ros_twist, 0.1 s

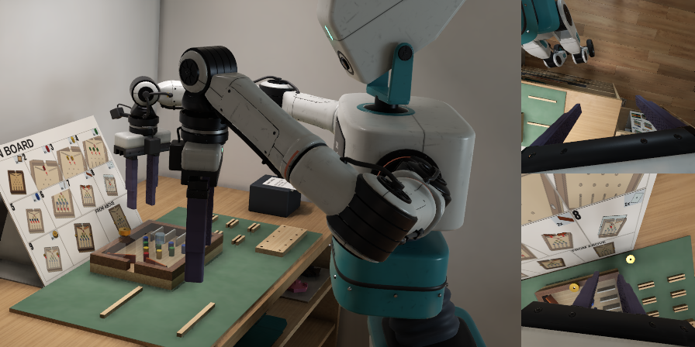R 552 -417 104, 0 1 -100, -69 -72 0, 43. L 359 361 289, 0 0 -100, 0 100 0, 128. Base. Camera 280 1494 733, 0 -96 -27, -100 -2 7

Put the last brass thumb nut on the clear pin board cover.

right_twist: {linear: {x: -0.036, y: -0.151, z: -0.008}, angular: {x: -0.02, y: -0.03, z: 1.81}}
right_gripper: {position: 0.041}
left_twist: {linear: {x: 0.000, y: 0.000, z: 0.000}, angular: {x: 0.00, y: 0.00, z: 0.00}}
left_gripper: {position: 0.128}
cmd_vel: {linear: {x: 0.000, y: 0.000}, angular: {z: 0.00}}
